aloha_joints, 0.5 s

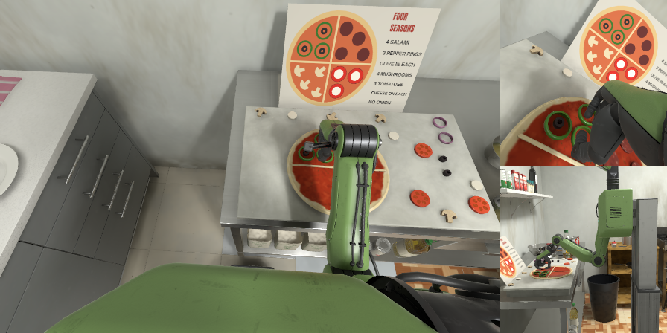R joints 6 2 117 -87 4, 495 -170 994, 0 0 -100, 100 -6 0, 13, tips 18 27 106, 17 67 107, 6 43 74, -10 40 66. Torso joints 847. Camera 114 4 1583, 47 3 -88, 7 -100 0
[0.112, 0.040, 2.048, -1.517, 0.068, 0.13, 0.018, 0.027, 0.106, 0.017, 0.067, 0.107, 0.006, 0.043, 0.074, -0.010, 0.040, 0.066, 0.847]

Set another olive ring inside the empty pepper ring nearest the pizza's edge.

[0.119, 0.189, 2.036, -1.534, 0.315, 0.16, 0.018, 0.025, 0.106, 0.016, 0.068, 0.108, 0.006, 0.044, 0.073, -0.010, 0.040, 0.066, 0.847]
